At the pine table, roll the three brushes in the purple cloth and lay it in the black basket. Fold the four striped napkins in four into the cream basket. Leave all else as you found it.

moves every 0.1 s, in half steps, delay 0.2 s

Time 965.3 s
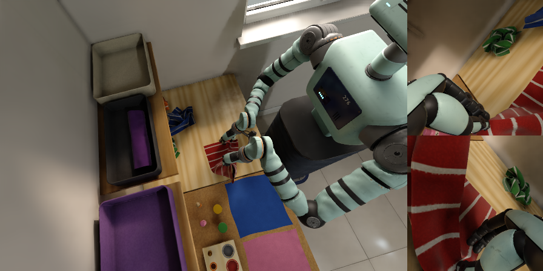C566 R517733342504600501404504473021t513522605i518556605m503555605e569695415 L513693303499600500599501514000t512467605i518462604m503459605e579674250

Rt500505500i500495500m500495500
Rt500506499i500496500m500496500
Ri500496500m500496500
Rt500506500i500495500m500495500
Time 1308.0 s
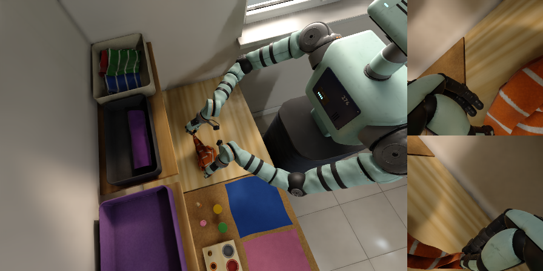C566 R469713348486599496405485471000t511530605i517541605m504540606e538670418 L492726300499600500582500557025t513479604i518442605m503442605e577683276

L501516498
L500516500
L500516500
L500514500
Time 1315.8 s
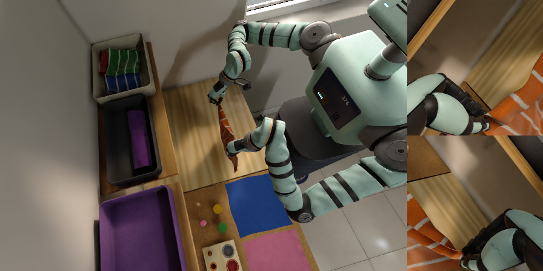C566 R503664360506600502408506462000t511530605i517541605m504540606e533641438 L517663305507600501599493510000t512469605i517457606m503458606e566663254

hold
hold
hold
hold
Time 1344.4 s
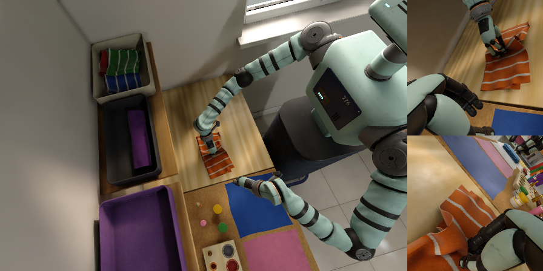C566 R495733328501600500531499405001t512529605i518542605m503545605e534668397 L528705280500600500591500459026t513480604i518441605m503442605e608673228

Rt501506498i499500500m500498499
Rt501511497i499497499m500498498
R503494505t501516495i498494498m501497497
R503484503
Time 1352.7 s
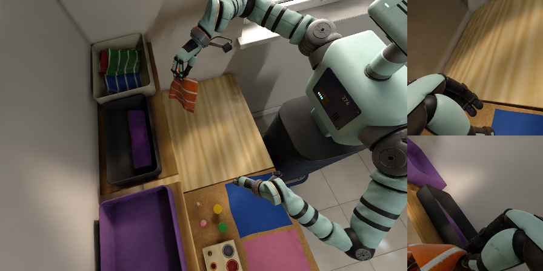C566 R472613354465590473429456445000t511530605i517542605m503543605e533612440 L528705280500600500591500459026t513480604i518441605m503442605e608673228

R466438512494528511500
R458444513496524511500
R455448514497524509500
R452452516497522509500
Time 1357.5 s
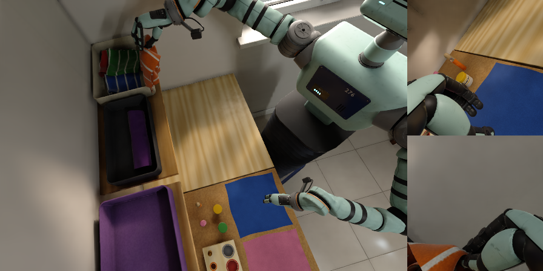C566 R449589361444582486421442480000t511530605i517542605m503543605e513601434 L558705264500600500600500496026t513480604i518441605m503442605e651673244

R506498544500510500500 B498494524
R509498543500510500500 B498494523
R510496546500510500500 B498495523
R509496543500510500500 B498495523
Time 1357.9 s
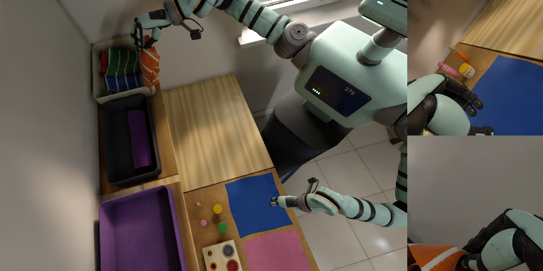C566 R449590361444582486421442480000t511530605i517542605m503543605e511600436 L564705262500600500600500504026t513480604i518441605m503442605e658673249

R507496541500508500500 B498495522
R507496541501508498500 B498495521
R507496541501510498500 B498495521
R506496538500508500500 B499495520
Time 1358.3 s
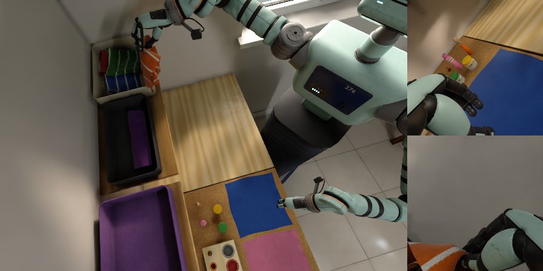C566 R449589361444581485421442480000t511530605i517542605m503543605e510599437 L571705260500600500599500511026t513480604i518441605m503442605e665673255

R507498536500508500500 B499495519
R506498534500508500500 B498495519
R506496534500508500500 B498496518
R507496534500506500500 B499496517
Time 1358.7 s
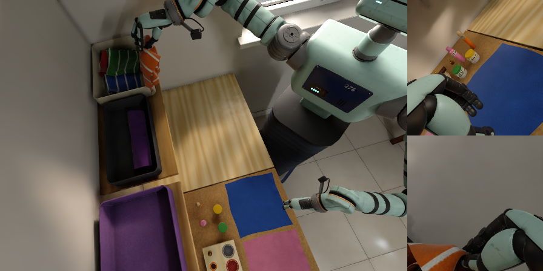C566 R449590361444582486421442480000t511530605i517542605m503543605e508598438 L576705260500600500599500517026t513480604i518441605m503442605e671673260

R509496530502506501500 B499496515
R506496527502506501500 B499496514
R504496525500506500500 B499497514
R504498525 B499497513
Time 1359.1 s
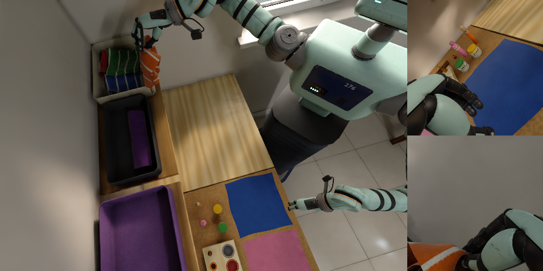C566 R449589361444582486421442480000t511530605i517542605m503543605e508596438 L581705259500600500598500522026t513480604i518441605m503442605e675673264

R505496523500504500500 B499497511
R506496519500506500500 B499498510
R505496516 B499498509
R506496515500502500500 B499498508
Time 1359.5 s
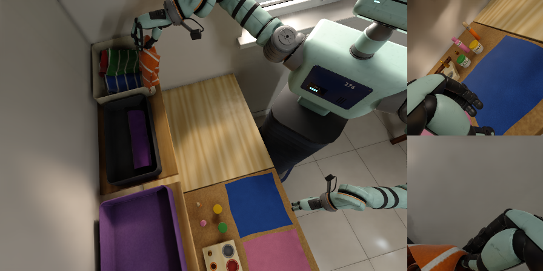C566 R449589361444581485421442480000t511530605i517542605m503543605e507595439 L584705259500600500597500525026t513480604i518441605m503442605e679673268

R504498514500502500500 B500498507
R504496512500502500500 B500499505
R504496508500502500500 B500499504
R504496506500502500500
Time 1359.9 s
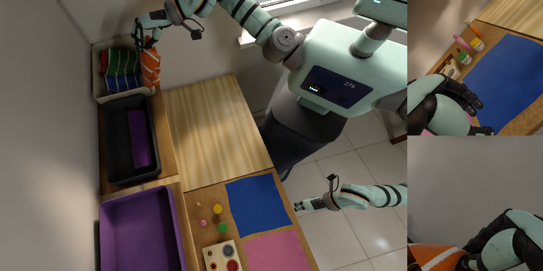C566 R449590360444582485421442480000t511530605i517542605m503543605e507595439 L586705259500600500596500528026t513480604i518441605m503442605e681673270

B500500501
hold
hold
hold
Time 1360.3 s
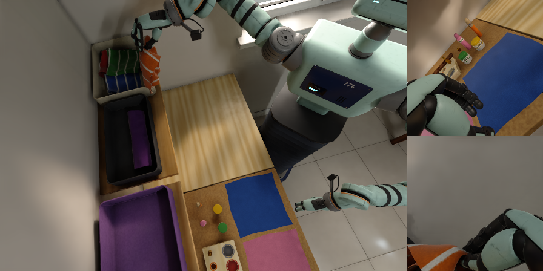C566 R449590360444582486421442480000t511530605i517542605m503543605e507595439 L586705259500600500596500528026t513480604i518441605m503442605e681673271

hold
hold
hold
hold
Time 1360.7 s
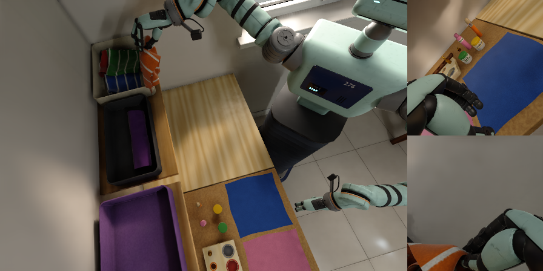C566 R449589360444582486421442480000t511530605i517542605m503543605e507595439 L587705259500600500596500528026t513480604i518441605m503442605e681673271

hold
hold
R506506506503500491500
R509518510505502480500
R511522510505502479500
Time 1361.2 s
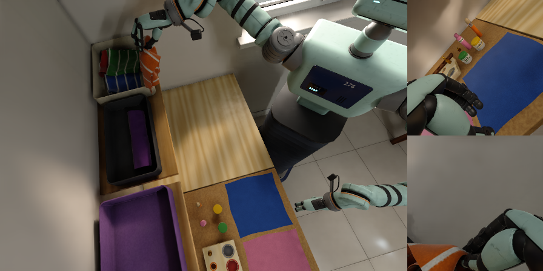C566 R449589360444582486421442480000t511530605i517542605m503543605e507595439 L587705259500600500596500528026t513480604i518441605m503442605e681673271

R513522511505500479500
R513520513505502479500
R510520514506502477500
R508524520506500475500
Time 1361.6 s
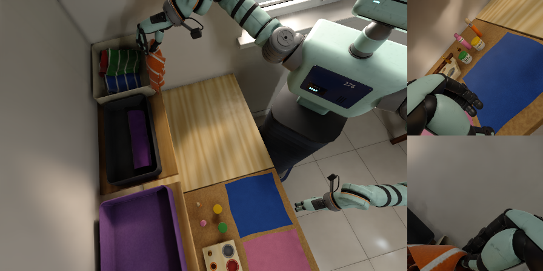C566 R451595362457590489413456478000t511530605i517542605m503543605e507595439 L586705259500600500596500528026t513480604i518441605m503442605e681673271

R506528527506500475500
R504530531506500475500
R502530530506500475500
R499528529505500480500
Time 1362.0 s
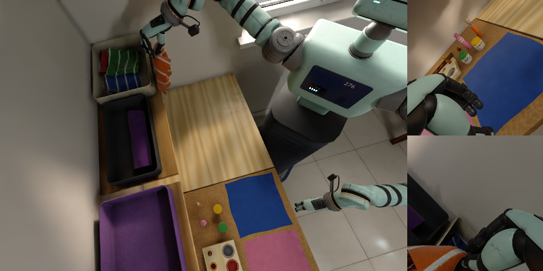C566 R453601367475597494406474477000t511530605i517542605m503543605e508594440 L586705259500600500596500528026t513480604i518441605m503442605e681673271

R495528526502500488500
R494528525503500492500
R494526525502502494500
R495526526502502494500
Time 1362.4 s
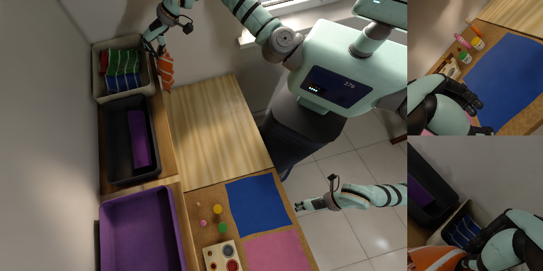C566 R453608373489599497403489477000t511530605i517542605m503543605e511594442 L586705259500600500596500528026t513480604i518441605m503442605e681673271

R494526525502500494500
R484522522
R474516521
R468516519499500502500
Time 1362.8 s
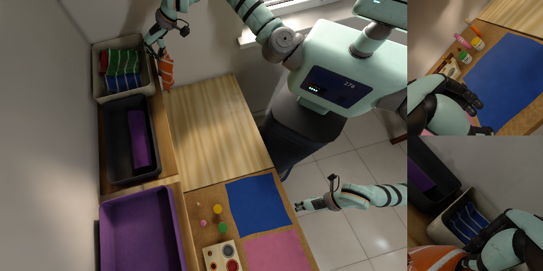C566 R451615378494600498403494477000t511530605i517542605m503543605e514593445 L587705259500600500596500528026t513480604i518441605m503442605e681673271

R469514517
R473506510499500504500
R478500501500500506500
R482498498500500506500
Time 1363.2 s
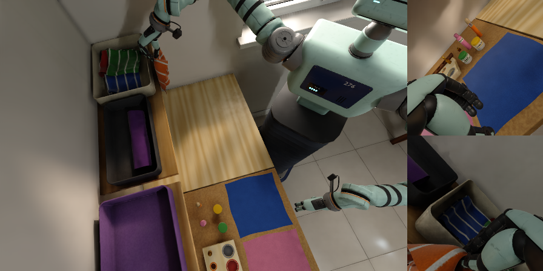C566 R444619382494600498403493477000t511530605i517542605m503543605e514593445 L586705259500600500596500528026t513480604i518441605m503442605e681673271

R482498496498500506500
R482498498
R482498498499500504500
R480498497500500506500
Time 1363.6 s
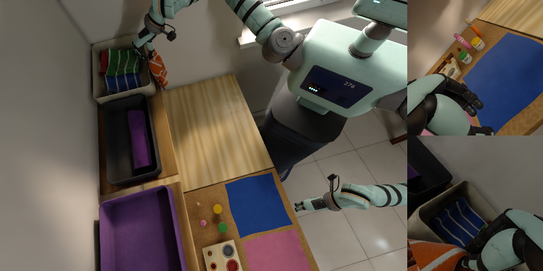C566 R439620382490599497403490477000t511530605i517542605m503543605e512594444 L586705259500600500596500528026t513480604i518441605m503442605e681673271

R480498497500500506500
R482498496498500506500
R485498495
R485498495499500504500
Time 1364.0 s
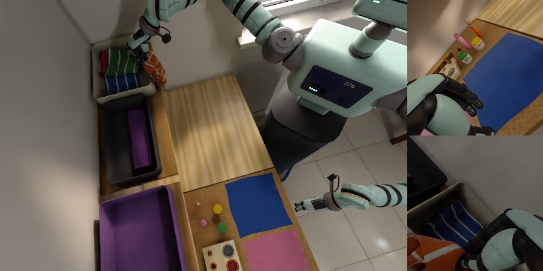C566 R433621381487599497404487477000t511530605i517542605m503543605e510595442 L586705259500600500596500528026t513480604i518441605m503442605e681673271

R484500497498500506500
R484500497
R484500497499500504500
R484500497501502504500
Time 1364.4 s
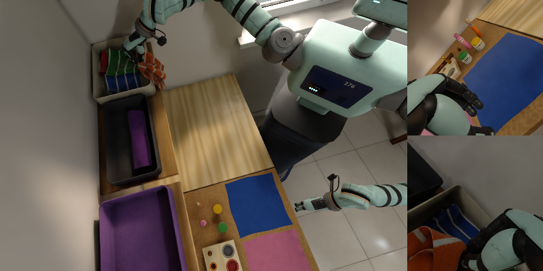C566 R429621380484599496404484477000t511530605i517542605m503543605e508595440 L586705259500600500596500528026t513480604i518441605m503442605e681673271

R485500495501500504500
R492498497499500504500
hold
R504496501
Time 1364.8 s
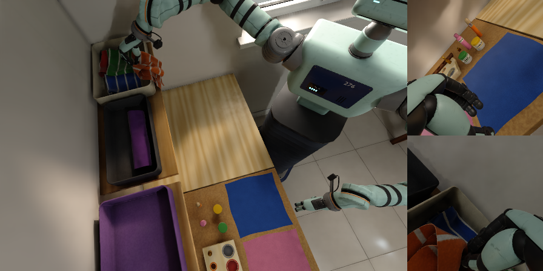C566 R425622379482598496405481477000t511530605i517542605m503543605e506596438 L586705259500600500596500528026t513480604i518441605m503442605e681673271

hold
hold
hold
R504496499
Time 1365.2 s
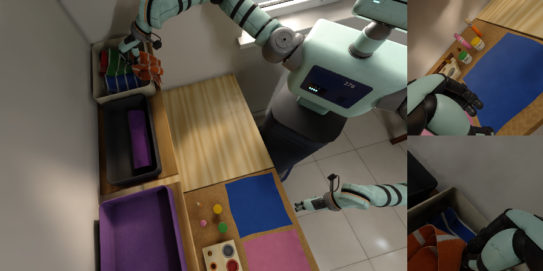C566 R424622379481598495405480477000t511530605i517542605m503543605e506596438 L587705259500600500596500528026t513480604i518441605m503442605e681673271

hold
hold
hold
R496498499500502500500
R490500499500504500500
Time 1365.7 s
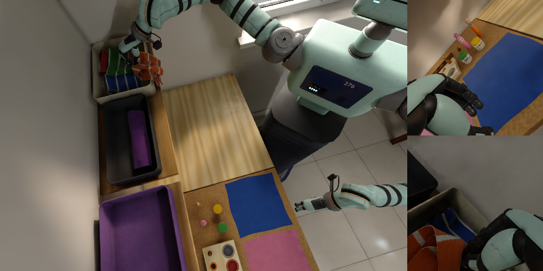C566 R425622379481598495405480477000t511530605i517542605m503543605e506596438 L586705259500600500596500528026t513480604i518441605m503442605e681673271

R486500497499504502500
R486500497499504502500
R488500498499504502500
R488498498501504503500
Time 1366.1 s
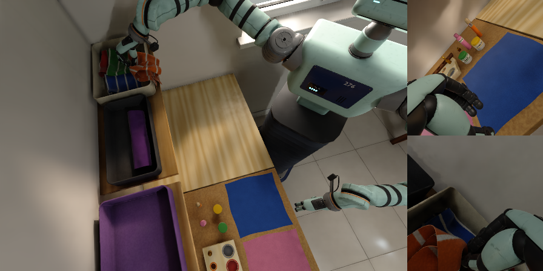C566 R422623378481598496404480480000t511530605i517542605m503543605e504597437 L586705259500600500596500528026t513480604i518441605m503442605e681673271

R486498497501506503500
R486500497499506502500
R486502497499504502500
R485502499499504502500
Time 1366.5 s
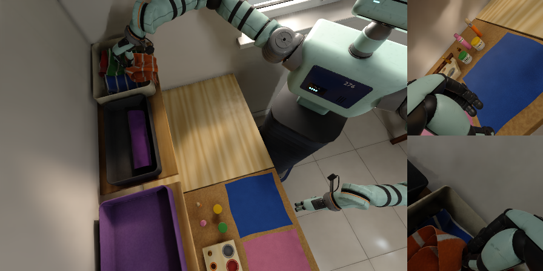C566 R418624378480598497404479484000t511530605i517542605m503543605e502598434 L586705259500600500596500528026t513480604i518441605m503442605e681673271

R485502499499504502500
R486502497499504502500
R485502499499506502500
R485504499501506503500
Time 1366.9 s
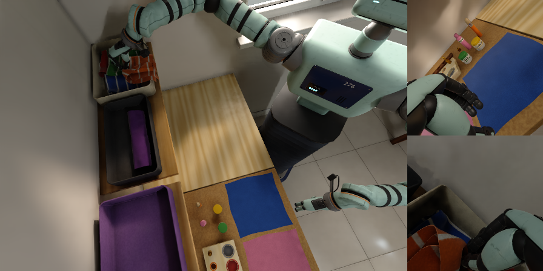C566 R414625377479598497403479487000t511530605i517542605m503543605e500600432 L586705259500600500596500528026t513480604i518441605m503442605e681673271

R486504497501504503500
R488502498499504502500
R494500500
hold
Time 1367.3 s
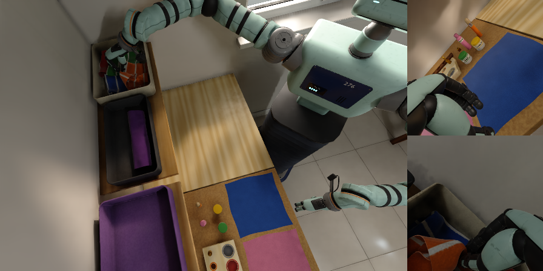C566 R410627377478597498403478490000t511530605i517542605m503543605e497601429 L586705259500600500596500528026t513480604i518441605m503442605e681673271

hold
hold
hold
R496498499
R490502499499500502500
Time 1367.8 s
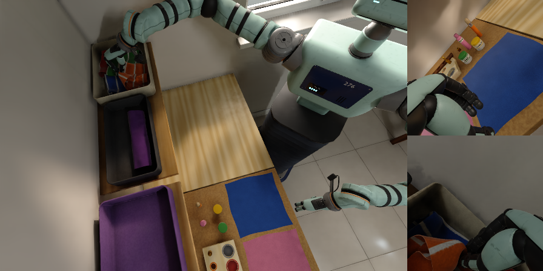C566 R409627377477597498403477491000t511530605i517542605m503543605e497601428 L586705259500600500596500528026t513480604i518441605m503442605e681673271

R490504499
R490504499501500504500
R490502499
R491502497
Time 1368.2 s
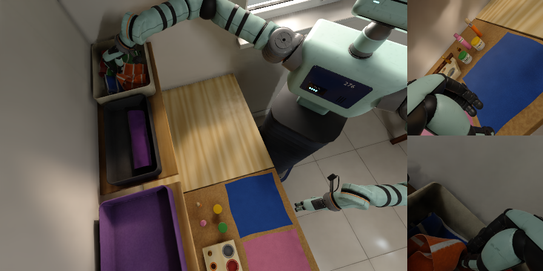C566 R407628376476597497403476491000t511530605i517542605m503543605e496602427 L586705259500600500596500528026t513480604i518441605m503442605e681673271

R489502496499500502500
R488504498499500504500
R490504499
R492504497499498502500
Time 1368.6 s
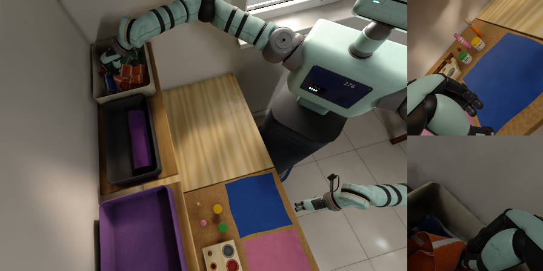C566 R403630376475597497404475491000t511530605i517542605m503543605e494604425 L586705259500600500596500528026t513480604i518441605m503442605e681673271

R492504497501498503500
R490504499
R490506499499498502500
R491506497
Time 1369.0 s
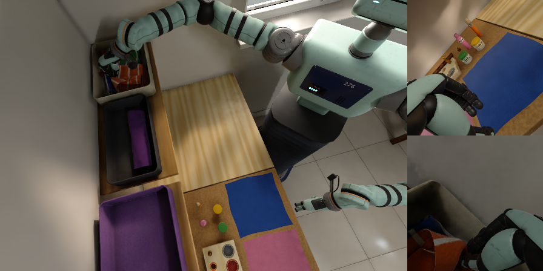C566 R401632375473596497404473490000t511530605i517542605m503543605e493605423 L586705259500600500596500528026t513480604i518441605m503442605e681673271

R494504498499498502500
R496502501
R498502499
R498502499499498502500
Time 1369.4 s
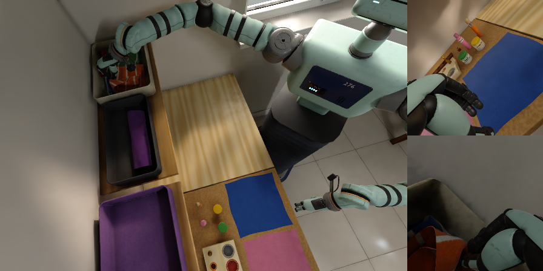C566 R398634375473596497404473489000t511530605i517542605m503543605e492606421 L586705259500600500596500528026t513480604i518441605m503442605e681673271

hold
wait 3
R503496499t502512496i500495498m500497498
Rt502504498i501504500m500504499
Rt502496499i501510500m500510500
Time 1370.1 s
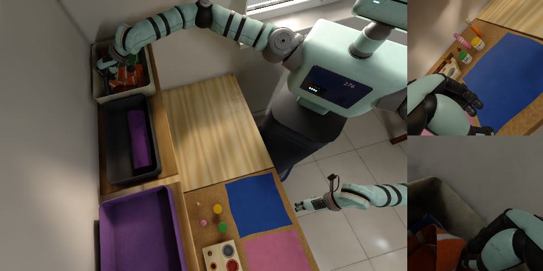C566 R397635374472596496405472488000t511530605i517542605m503543605e492607421 L586705259500600500596500528026t513480604i518441605m503442605e681673271

Rt501493499i501514500m500511500
Rt501491500i500509499m500510501
Rt500495500i500508499
Rm500502500
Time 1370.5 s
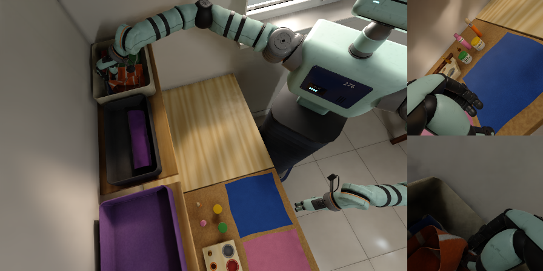C566 R397635374472596496405472488008t513528604i518548606m503551605e492607420 L586705259500600500596500528026t513480604i518441605m503442605e681673271

Ri500502500
hold
R504498501
hold
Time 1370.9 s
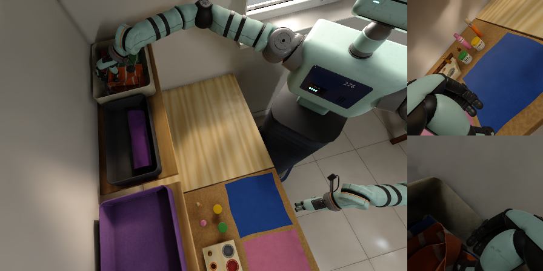C566 R397635374472596496405472488020t513523604i518556605m503555605e492607420 L586705259500600500596500528026t513480604i518441605m503442605e681673271

hold
hold
R504488499
R504482499
R504480501e498490493
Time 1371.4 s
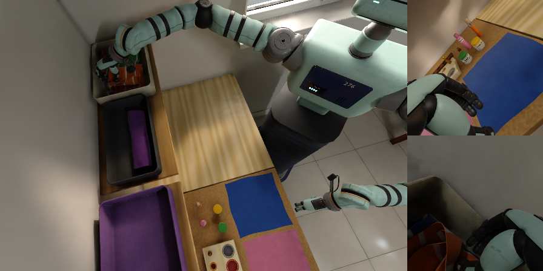C566 R397635374472596496405472488020t513523604i518555605m503555605e492607421 L586705259500600500596500528026t513480604i518441605m503442605e681673271

R502480501
R502480501
R504478499
R508468501501496498500
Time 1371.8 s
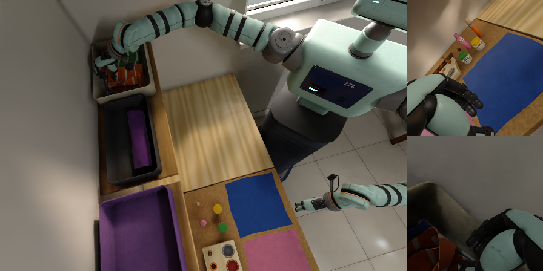C566 R397632374472596496405472488020t513523604i518555605m503555605e492605420 L586705259500600500596500528026t513480604i518441605m503442605e681673271

R514458503501494498500
R516452503501494498500
R518454504501494498500
R530466506501492496500
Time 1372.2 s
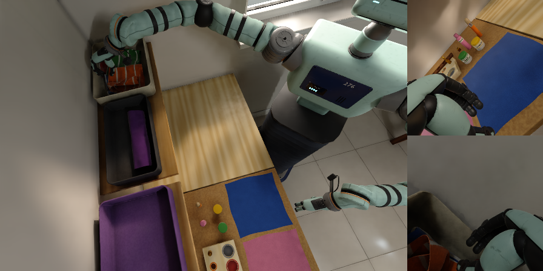C566 R398626374473596496405473486020t513523604i518555605m503555605e492604420 L586705259500600500596500528026t513480604i518441605m503442605e681673271

R542476508502492494500
R547480512502492494500
R549480512500492494500
R549480510500492494500
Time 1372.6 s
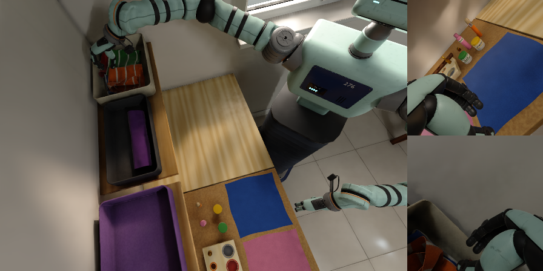C566 R404619375476597495405476480019t513523604i518555605m503555605e494602423 L586705259500600500596500528026t513480604i518441605m503442605e681673271

R547480510502494494500
R545486509503494492500
R543494510501492492500
R540496512501492492500
